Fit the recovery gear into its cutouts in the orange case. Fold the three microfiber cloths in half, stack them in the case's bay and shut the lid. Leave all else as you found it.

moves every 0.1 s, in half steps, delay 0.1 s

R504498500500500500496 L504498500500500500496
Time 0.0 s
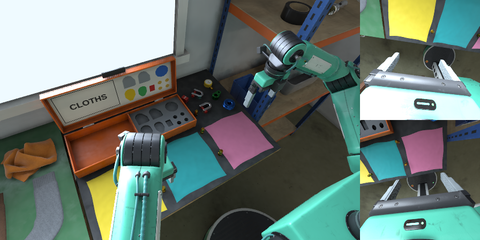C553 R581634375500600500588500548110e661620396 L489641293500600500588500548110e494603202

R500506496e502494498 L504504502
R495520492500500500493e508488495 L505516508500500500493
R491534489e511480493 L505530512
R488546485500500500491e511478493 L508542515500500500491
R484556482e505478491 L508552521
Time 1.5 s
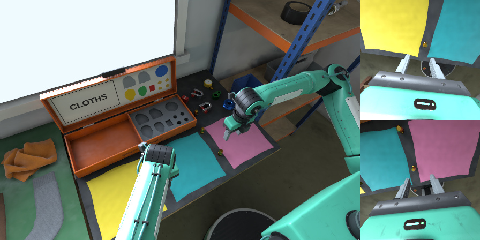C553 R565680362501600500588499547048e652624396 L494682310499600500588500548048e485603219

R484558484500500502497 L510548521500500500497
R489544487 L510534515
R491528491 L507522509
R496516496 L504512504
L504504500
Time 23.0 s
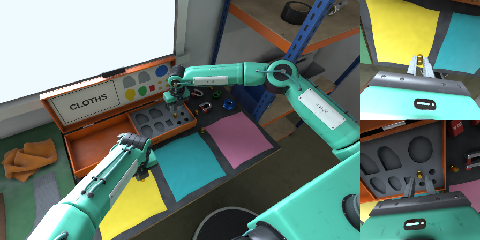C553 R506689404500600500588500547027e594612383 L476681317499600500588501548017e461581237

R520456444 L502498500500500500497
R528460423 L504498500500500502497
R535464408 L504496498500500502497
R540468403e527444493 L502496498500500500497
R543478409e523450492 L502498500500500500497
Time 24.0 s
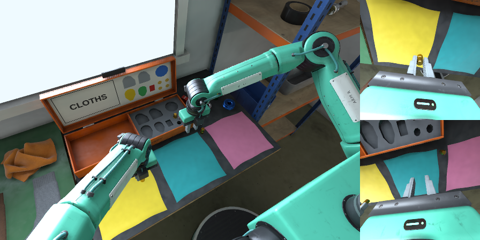C553 R524674365500600501588500547027e609585381 L476681317499600500588501548017e461580237

R579492447e544468501 L504498498500500500497
R581494449e544470501 L502498500500500500497
R582496453e544472501 L502496500500500502497
R584498457e544474499 L504498500500500502497
R582498459e544476499 L504498500500500500497
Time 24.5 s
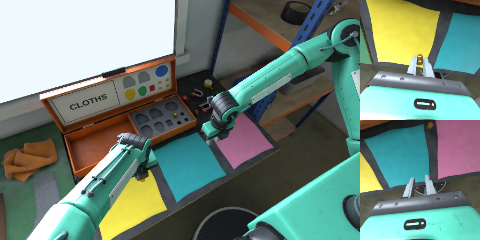C553 R545673351500600501588500547027e622575381 L476681317499600500588501548017e461580237

R580498461e544478499 L502498500500500500497
R581498463e544480499
R581498467e546482499 L502498498502500500497
R585498471e552482499 L502496498502500500497
R586498473498500500500e556484498
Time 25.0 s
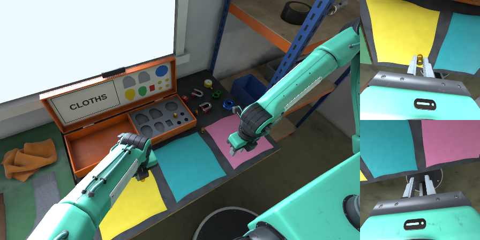C553 R567673341500600500588500547027e635568380 L476681317499600500588501548017e461581237

R576498478 L504498500498500500497
R565498485 L504498500498500500497
R549500491 L502498500500500500497
R533500492 L502498500500500500497
R517498494
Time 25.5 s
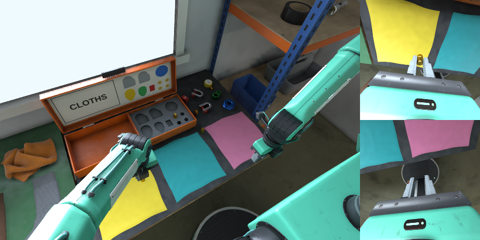C553 R586673336499600500588501547027e649565379 L476681317500600500588501548017e461581237

L502498498500500502497
L502498500500500502497
L502496500500500500497
L502496500500500500497
B501500499
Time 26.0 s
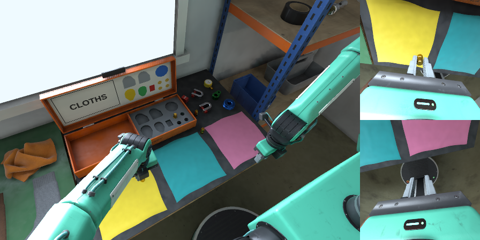C553 R588673335500600500588500547027e650565379 L476681317499600500588501548017e461580237

L504498498500500500497 B508499490
L504498500500500500497 B520498474
R503502506 L503500506500500500497 B533497457
L501502508500500500497 B542496445
L500500504500500500497 B547495439
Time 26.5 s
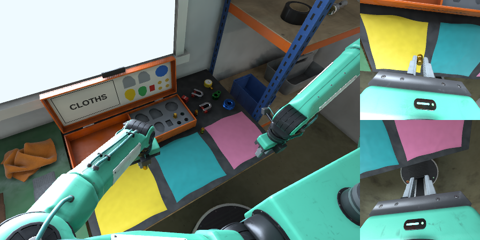C553 R590673343500600500591500540027e656565384 L478681334499600500591501541017e456581256

L502496500500500500497 B547495439
L506494495500500500497 B542496445
L503494494500500500497 B532497458
L501496492500500500497 B519498475
L501496490502500500497
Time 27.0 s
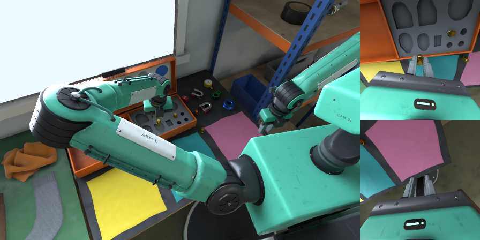C553 R600673369500600499598500521027e672565393 L488681383499600500598501521017e451581309

L501496492502500500497
L500496496502500500497
L500500502500500502497
L503502506498500502497
L504498502500500500497
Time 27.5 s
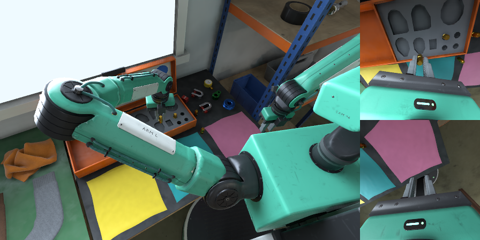C553 R601673369500600500598500519027e673565394 L489681385499600501598501519017e451581313

L502496498500500500497
L502496496
L502498498500500500497
L502498500500500500497
L508498501500500500497
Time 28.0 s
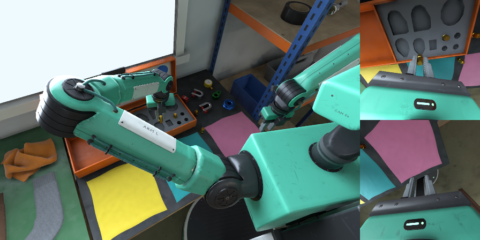C553 R601673369500600500598500519027e673565394 L489681385499600500598501519017e451581313

L521498506500500500497
L535498512
L546502517
L550508521
L548512521500500498497
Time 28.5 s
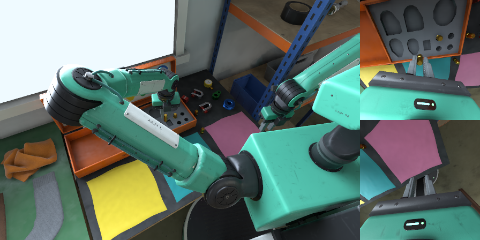C553 R601673369500600500598500519027e673565394 L496681388499600500598501519017e454578321

L544516518500500498497e507514548
L538518516502500498497e496530543
L534524515502500500497e494536541
L531532511502500500497e501534544
L527536509500500500497e504524542
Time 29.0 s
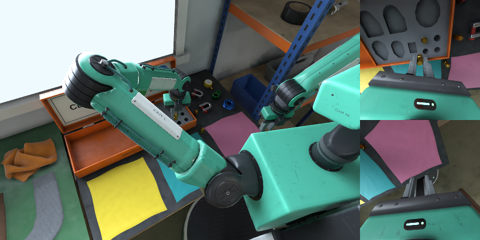C553 R601673369500600500598500519027e673565394 L507687393500600500598500519017e457582334

L521530508500500500497e508514535
L513520505e509508525
L506508499e505502512
hold
hold
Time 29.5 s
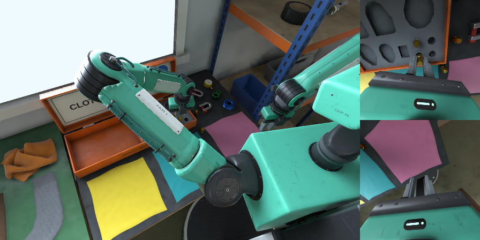C553 R601673370500600500598500519027e673565394 L511694395500600500598500519017e458585341

hold
L500498500500500500497
L498500500500500500497
L500500500500500500497
L502500498500500500497
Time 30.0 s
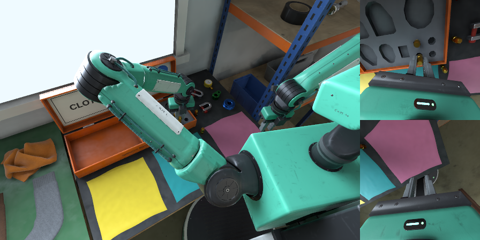C553 R601673370500600500598500519027e674565394 L511694396500600500598500519017e458585341

L502502498500500500497
L502504498500500500497
L502506500500500500497
L500508500500500500497
L500508498
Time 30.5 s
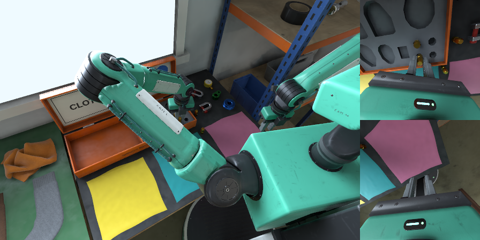C553 R601673369500600500598500519027e674565394 L511696396500600500598500519017e458586342

L502508498
L502508498502500500497
L502506498502500500497
L502506498500500500497
L502506498500500500497
